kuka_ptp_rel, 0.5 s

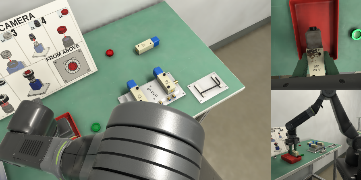R joints -89 39 85 0 56 43, 137 505 904, 0 0 -100, 72 -70 0, 32. Torso joints 421. Base. Camera 25 233 1594, 46 12 -88, 25 -97 -1

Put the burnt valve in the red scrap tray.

PTP_REL {A1 2.85, A2 5.23, A3 -3.72, A4 0.07, A5 -1.29, A6 -2.12}
GRIP(0.0)
